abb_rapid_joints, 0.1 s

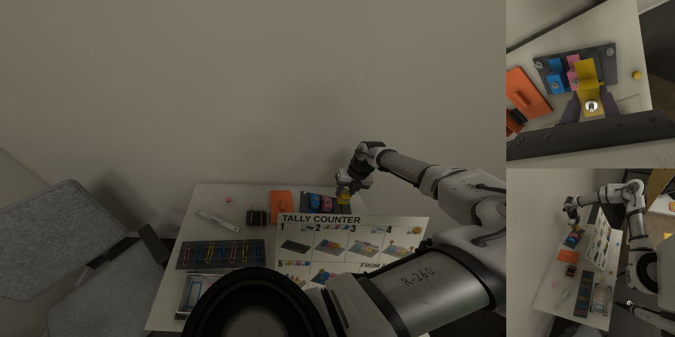R joints 79 110 -116 89 -67 66 11, 673 -360 130, 0 0 -100, -18 -98 0, 34. Torso joints 680. Base. Camera 252 1 694, 71 2 -71, 2 -100 0
MoveAbsJ [78.5,110.0,-116.4,88.7,-67.1,66.0,10.9], vmax, fine, tool0;
g_MoveTo 33.5;
Set_torso [679.7];
Set_base [0.0,0.0,0.0];

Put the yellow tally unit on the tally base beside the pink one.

MoveAbsJ [76.8,109.3,-120.3,85.9,-65.7,63.3,10.9], vmax, fine, tool0;
g_MoveTo 0.4;
Set_base [-0.1,0.0,0.0];
